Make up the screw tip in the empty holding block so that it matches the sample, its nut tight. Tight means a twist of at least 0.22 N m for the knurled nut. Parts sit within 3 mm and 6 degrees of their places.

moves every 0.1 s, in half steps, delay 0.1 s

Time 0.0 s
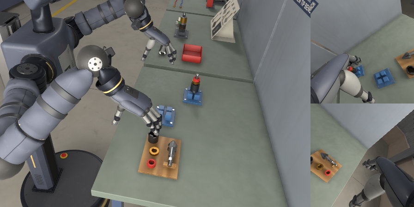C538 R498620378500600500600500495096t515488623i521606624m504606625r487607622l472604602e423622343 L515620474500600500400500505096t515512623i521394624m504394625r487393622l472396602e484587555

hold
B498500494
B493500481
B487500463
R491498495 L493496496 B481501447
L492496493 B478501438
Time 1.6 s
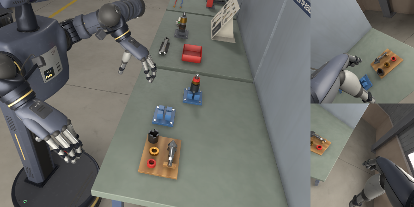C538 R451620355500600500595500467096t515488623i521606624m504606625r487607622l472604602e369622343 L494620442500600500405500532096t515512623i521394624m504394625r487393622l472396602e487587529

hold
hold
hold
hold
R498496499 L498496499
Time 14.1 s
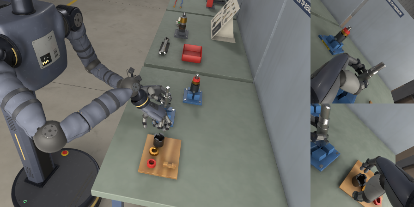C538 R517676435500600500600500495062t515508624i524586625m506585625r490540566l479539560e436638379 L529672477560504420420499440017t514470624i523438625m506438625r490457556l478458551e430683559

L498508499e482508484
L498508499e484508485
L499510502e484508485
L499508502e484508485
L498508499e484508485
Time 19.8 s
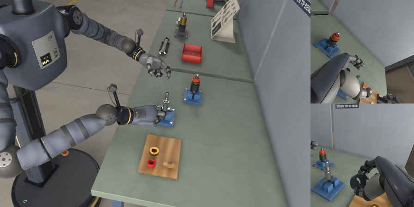C538 R513659435540567563589455491036t515520624i524570625m506572625r490543556l478542551e405653363 L519642483522525406408473472062t515492624i523414625m506415625r490460566l478461560e454647590

R481472507543492469500t503528492 L490478455507528527500
R481474507543492469500t504530492i498486497m500485495 L487486450507528525500
R481474507542494471500t504531491 L486490448505528524500
R481474507543494469500 L487490446505528524500
R481474509541492468500 L488490449505528524500
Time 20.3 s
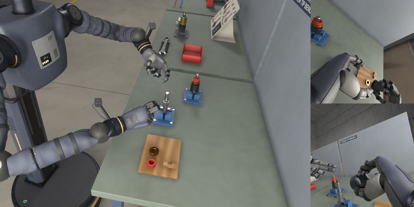C538 R509651437549524584574438475036t515519624i524570626m506571625r490543556l478542551e399659365 L515638470490531405413452493062t515492624i523414625m506415625r490460566l478461560e469642580

R482474511540492470500t503529492 L489492453504526522500
R485474510540492470500 L489494459505522520500
R485478510535494475500 L491494466504518516500
R487482509527494479500t503528492i498488496m500487495 L493494473502514513500
R491486508522496483500 L494496479503510511500
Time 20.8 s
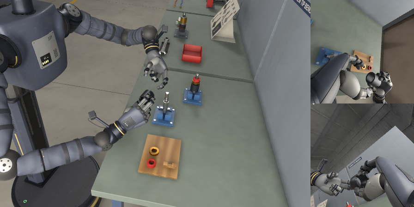C538 R504644439545485588560432458036t515519624i524570626m506571625r490543556l478542551e401663371 L512636460467530411423437507062t515492624i523414625m506415625r490460566l478461560e476642570

R494488505516498488500 L494498484502508507500
R497494503508498494500t504530492i498487497m500486496 L497498491
Rt504532491i498486496m500485495
Rt504532490 L500500500500500500500
hold
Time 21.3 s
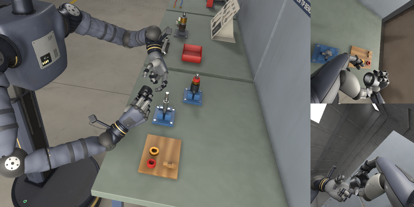C538 R503641440541470586555433451036t515519624i524570625m506571625r490543556l478542551e403666375 L511635456459530413427433511062t515492624i523414625m506415625r490460566l478461560e479642565

Rt503531491
hold
R498498499 L499500502
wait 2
Rt504530491
hold
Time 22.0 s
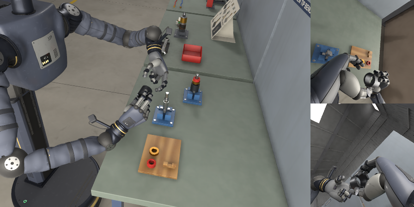C538 R503641440541470586555432451036t515519624i524570625m506571625r490543556l478542551e403666374 L511635456459529413427433511062t515492624i523414625m506415625r490460566l478461560e479642565

L500500500
L496504493
L488512476499502502500
L482516463
L480516461
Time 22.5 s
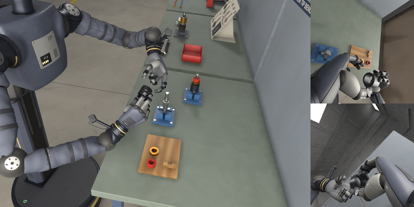C538 R503641440541470586555432451036t516519624i524570625m506571625r490543556l478542551e403666374 L510637454459529414427432512062t515492624i523414625m506415625r490460566l478461560e479643563

L482510468t500489500i500508500m500508500
L488506478t500486500i500512500m500512500e506500487
L493502490t500487500i500511500m500512500
L497502497t500494501i500511500m500511500
Lt500494499i500502499m500502499r500500499l500500499
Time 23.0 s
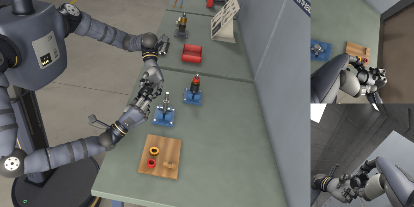C538 R503641440541471586555433451036t516519624i524570625m506571625r490543556l478542551e403666374 L506639446458529414428432512040t515481624i523426626m506426626r490460566l478461560e481644559

Lt501479495i499505498m500507496r500500497l501500497
Lt503466489i499510497m500512495
L500500500i499512497m500514495r500500497l501499497
Lt503466488i499517496m499519494r500500497
Rt501516497i499493499m500493498 Lr500500497l500500498
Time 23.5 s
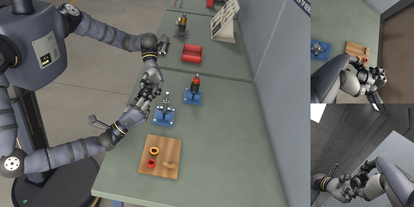C538 R503641440541471586555433451036t516519624i524570625m506571625r490543556l478542551e403666374 L506639446458529414428432512036t515478624i524428625m506426625r490460563l479460556e481644559

Rt500499500i500499500m500499500 Li498516496r500500497l500500498
Rt500499500i500501500m500501500 Lm500518494r500500497l500500498
Rt501498500i500503500m500503500
Rt501498500i500505500m500504500 Lt503466488r500499498l500499498
Rt501495500i500509500m500508500r500499502l500499501
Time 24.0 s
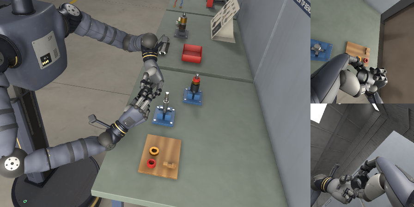C538 R503641440540470586555432451042t515515624i524572625m506573625r490543556l478542551e403666374 L506640446458529414428432512036t515478624i524429625m505427625r490460559l479460553e481644559

Rt500495500i500508500m500507500r500496503l500500503
Rt500497500r500499505l500499503 Lt503467489r500499499l500499499
Rt499500500r500499503l501498506
Rt500501500i499501500r500500502
R495504490t500497500i499505500m500505500r500501504l500500503 L505494510502500499500m500518494r499499499
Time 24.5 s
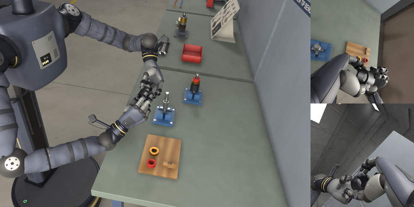C538 R503641440541470586555432451055t515511624i524580625m506581625r490541561l478540556e403666374 L506640446458529414428432512036t515479624i524429625m505427625r490459557l478458551e481644559

R487510473r500501504l500500502 L515490527505502497500
R474510453m500503500 L522486538512502493500
R458506438r500499502 L525488536521504485500
R445494432 L524488532528506481500
R436476433 L525490528536506477500t502468489i498514496r500499499
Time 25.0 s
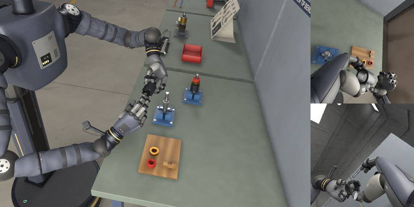C538 R496643429541471586555433451062t515508624i523585625m506585625r490541565l478539559e393662366 L511638454459543419423437506036t515479624i524429625m505427625r490458556l478458551e483637561

R431462438 L528492527541506474500
R429458444 L525494528543506473500
R428456446 L525496528543506473500
R428454448 L526500526541508473500
R432454449 L526508526541508473500
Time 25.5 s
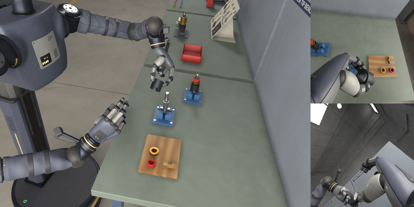C538 R477632412541471586555433451062t515508624i523585625m506585625r490540566l478539559e373647353 L519638463470578445410458490036t515479624i523428625m505426625r490457556l478458551e489625556

R437458452 L526514526543506473500
R447466461 L526520526543506475500
R461474470 L524528526541506474500
R477482481 L520530523536506477500
R490492493 L518528518531506480500e504486495
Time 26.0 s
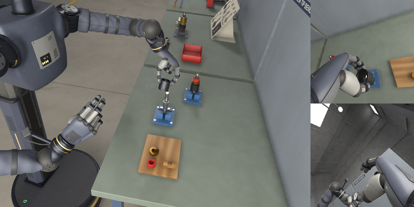C538 R463623401541471586555433451062t515508624i523585625m506585625r490540566l478539559e362631347 L527645472489598482402486485036t515479624i523428625m505426625r490457556l478458551e491619552

L514522515523504484500
L511516512518504489500
L506510508512502493500
hold
L498498499501500498500
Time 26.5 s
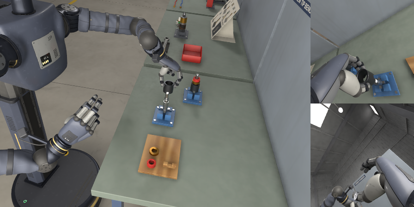C538 R462622401541470586555433451062t515508624i523585625m506585625r490540566l478539559e361631347 L530650475499600500401500487036t515479624i523428625m505427625r490457556l478458551e492618551

L498498499
hold
L500508500500502500500
L496524499500506500500
L496542499502506501500
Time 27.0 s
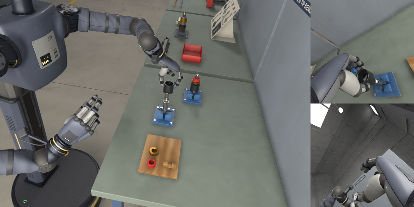C538 R462622401541470586555433451062t515508624i523585625m506585625r490540566l478539559e361631347 L530651475500600501401500488036t515479624i523428625m505427625r490457556l478458551e492619551

L498556499
L500564500
L500564500
L500558500
L498550501e494518505
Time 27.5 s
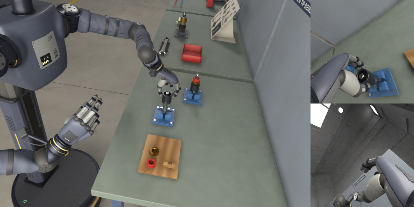C538 R462622401541470586555433451062t515508624i523585625m506585625r490540566l478539559e361631347 L530667475500600501400500490036t515479624i523428625m505427625r490457556l478458551e490627552

L498532501
L500512500
hold
hold
hold
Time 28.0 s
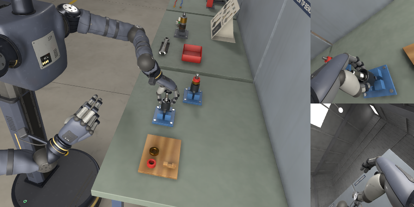C538 R462622401541470586555433451062t515508624i523585625m506585625r490540566l478539559e361631347 L530674475500600501400500490036t515479624i523428625m505427625r490457556l478458551e489629552

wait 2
L500498500498504501500
L500498500498506501500
L498500501500506500500
L498500501500506500500
L499502502
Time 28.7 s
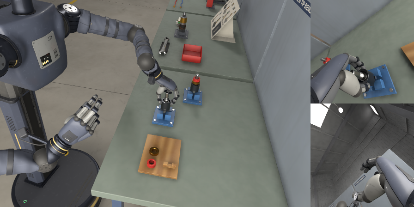C538 R462622401541470586555432451062t515508624i523585625m506585625r490540566l478539559e361631347 L530674475500600501400500494036t515479624i523428625m505427625r490457556l478458551e489629553

L500506500500502500500
L500508500
L500508500
hold
L500502500
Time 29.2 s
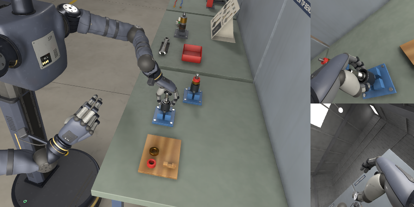C538 R462622401541470586555433451062t515508624i523585625m506585625r490540566l478539559e361631347 L530676475499600500400499496036t515479624i523428625m505427625r490457556l478458551e488630554

L500502500
hold
hold
L498502501t501483496i499508499m501510497
Lt500499500i500501500m500501500
Lt500501500i500499500m500499500
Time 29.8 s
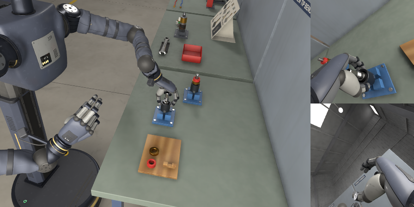C538 R462622401541470586555432451062t515508624i523585625m506585625r490540566l478539559e361631347 L530676475500600500400500496038t515480624i524428625m506426625r490457556l478458551e488630554

Lt500502500i500497500m499497500
L500502500t500503500i500496500m500496500
Lt500509500i500492500m500493500r500501502l500501501
Lt500509500i500491500m501493500r500503503l501502505
Lt500506500i500495500m501496500r500502506l500501503
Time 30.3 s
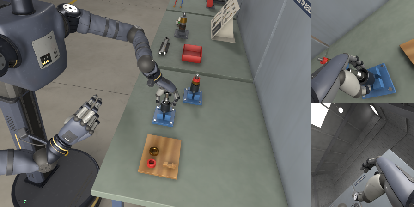C538 R462622401541470586555433451062t515508624i523585625m506585625r490540566l478539559e361631347 L530677475499600500400500496055t515488624i524419625m506418626r490459558l478459553e488630554

Lt500502500r500501504l501502503
Ll501502503
L500486500t500499500r500500502
L499466502r500500502l500500502
L501442502r500500502l500500502
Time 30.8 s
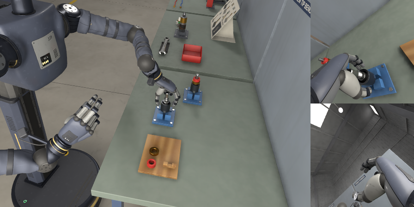C538 R462622401541470586555433451062t515508624i523585625m506585625r490540566l478539559e361631347 L530675475500600500400500496058t515490624i524417625m506417625r490460563l479462557e489630554

L501422502r500500502e510460503
L498418487t500497500i500502500m500502500r500500502l500500501
L492434458500502500500t500492500i500504500m500504499r500499500l500499499
L485462429500504500500t500497500i500502500m500501500r500500501l500499501
L480490411500504500500t500501500i500499500
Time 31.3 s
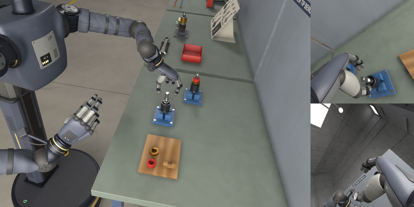C538 R462622401541470586555432451062t515508624i523585625m506585625r490540566l478539559e361631347 L529656470500600500400500497050t515485624i524420625m506420625r490460565l478461558e491621550

L480514405500504500500
L480532406500504500500i500499500e502510415
L480546411500504500500e497512420
L481552415498504499500t500501500
L481556417498504499500
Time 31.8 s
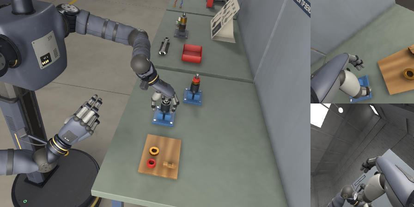C538 R462622401541470586555432451062t515508624i523585625m506585625r490540566l478539559e361631347 L523665442499600500400499501054t515487624i524419625m506418625r490460566l478461560e493624523

L481554417499504498500
L480554419501504498500
L483550424500504500500
L485542437e476512441
L491530453498502499500e481506457
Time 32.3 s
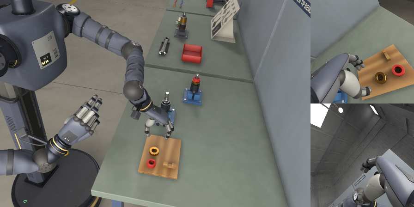C538 R462622401541470586555433451062t515508624i523585625m506585625r490540566l478539559e361631347 L518679421499600501400499504054t515488624i524419625m506418625r490460566l478461560e486630503

L494518471e488502476
L497508489e495504490
Le498504499
hold
hold
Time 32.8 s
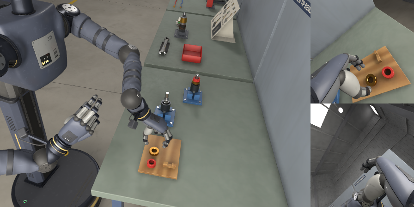C538 R462622401541470586555432451062t515508624i523585625m506585625r490540566l478539559e361631347 L518681417499600500400499505054t515488624i524419625m506418625r490460566l478461560e485631499

L499520502
L498540501501500498500
L498546499
L500540500t500496500i500504500m500504500
L500530500t500488500i500512500m500512500
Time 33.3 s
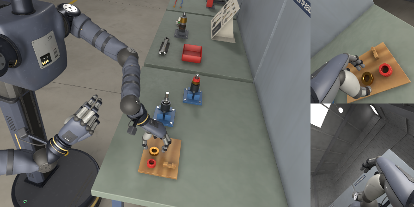C538 R462622401541470586555433451062t515508624i523585625m506585625r490540566l478539559e361631347 L517690417500600500400500505053t515487624i524420625m506419625r490460566l478461560e483635499

L500518500t500488500i500512500m500512500
Lt500489500i500511500m500511500
L499504502t501496499i499500500m500501499l501500499
Lt502483495i499505498m500507496r500499498l501500498
Lt503470490i498511496m499513494r500500497l501500497
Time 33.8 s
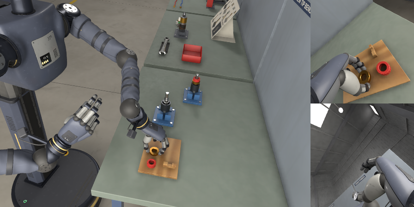C538 R462622401541470586555432451062t515508624i523585625m506585625r490540566l478539559e361631347 L517692417500600500400500505034t515478624i523429625m506429625r490460565l479461559e482637499

Lt503469489i498514496m499515494r500500497
L502502501t503467489i498517496m499518494r500500497l501500497
L502498501m500518494r500500497
L503480503t502468488r500500497l500500498e509484505
L503456509500504500500t502467488r500500497l500500498
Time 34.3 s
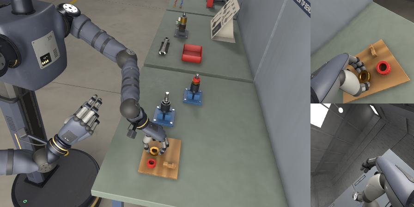C538 R462622401541470586555433451062t515508624i523585625m506585625r490540566l478539559e361631347 L517691417500600500400500505031t516476624i524431625m506430625r490460560l479460555e483635499

L507436527500512500500
L511428549500520500500t502468488m500517494r500499498l500499498
L515430569500526500500
L518434580499530502500e533468601
L519436583499532502500t502469489i498516495r500499499l500499499e525466605
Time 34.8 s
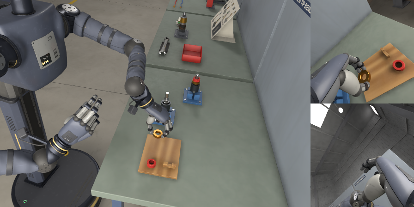C538 R462622401541470586555432451062t515508624i523585625m506585625r490540566l478539559e361631347 L521673432500600500403500524031t515476624i524430625m506429625r490459558l479459552e491628519

L517436582500534500500e517464605
L517440582500534500500
L520446587499534502500t502470490i498515496m500516494r499499499l500499499
L521458592499536502500
L522470594500538500500
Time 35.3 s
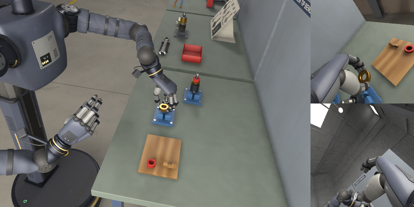C538 R462622401541470586555433451062t515508624i523585625m506585625r490540566l478539559e361631347 L526658455500600500416500554031t515476624i524431625m506429625r490458556l478458551e492620548

L520484589500536500500t502471490r500499499
L518496580502532501500
L515502563502524501500e479488556
L510502543499516502500
L504500522499508502500
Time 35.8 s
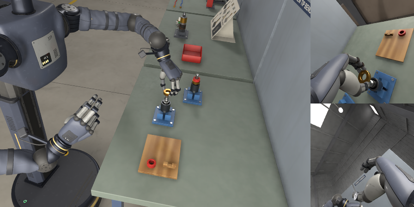C538 R462622401541470586555432451062t515508624i523585625m506585625r490540566l478539559e361631347 L530657474500600500432500573031t515476624i524431625m506429625r490457556l478458551e487619566

hold
L500500500
L500500500500500500500
L500500500
hold
L498502501496500499500
L494506505492500498500
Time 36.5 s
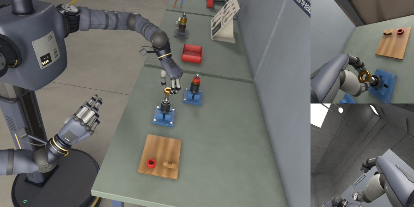C538 R462622401541470586555432451062t515508624i523585625m506585625r490540566l478539559e361631347 L530657475500600500434500575031t515476624i524431625m506429625r490457556l478458551e485618568

L494508505
L498510501
L500510500
L500510500
L500510500
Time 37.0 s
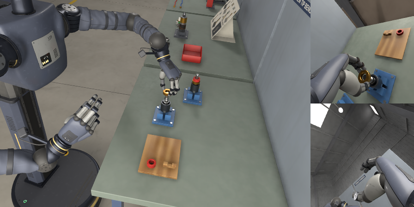C538 R462622401541470586555432451062t515508624i523585625m506585625r490540566l478539559e361631347 L529659476501600496434503575031t515476624i524431625m506429625r490457556l478458551e484620570

L500510500
L500510500
L500512500
L500512500
L500510500
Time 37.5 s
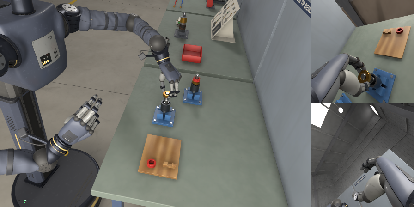C538 R462622401541470586555433451062t515508624i523585625m506585625r490540566l478539559e361631347 L529663476501600496434503575031t515476624i524431625m506429625r490457556l478458551e484621570

L500508500
L498510501
L498510501
L500510500
L500510500
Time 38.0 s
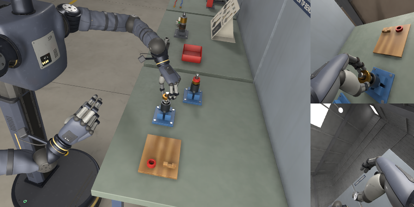C538 R462622401541470586555432451062t515508624i523585625m506585625r490540566l478539559e361631347 L529666476501600496434503575031t515476624i524431625m506429625r490457556l478458551e483623570

L500510500
L500510500
L500510500
L500510500
L500510500
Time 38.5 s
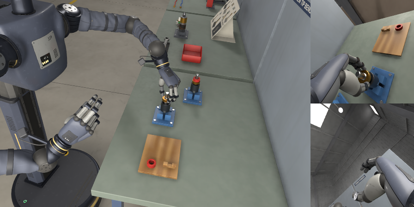C538 R462622401541470586555432451062t515508624i523585625m506585625r490540566l478539559e361631347 L529668476501600496434503575031t515476624i524431625m506429625r490457556l478458551e483624570

L500508500
L500504500
L500502500
hold
L499502502
